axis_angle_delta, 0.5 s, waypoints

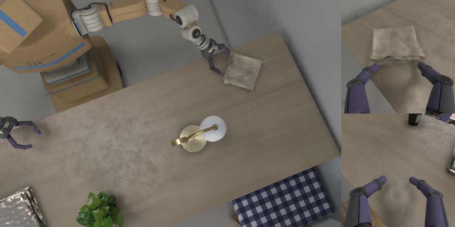R 486 -141 837, 56 44 -70, 62 -79 0, 50, tips 0 -33 146, 0 33 146. L 452 776 789, 53 53 -67, 71 -71 0, 87, tips 0 52 146, 0 -52 147. Camera 772 382 1937, -16 6 -99, 36 93 0

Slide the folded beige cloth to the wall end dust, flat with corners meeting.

right position: 0.0 0.0 0.0; gripper: 5.0; thumb: 0.0 0.0 0.0; index: 0.0 0.0 0.0
left position: 0.9 1.9 -0.6; rotation: 0.00 0.27 -0.96 2.4; gripper: 8.8; thumb: 0.0 0.0 0.0; index: 0.0 0.0 0.0
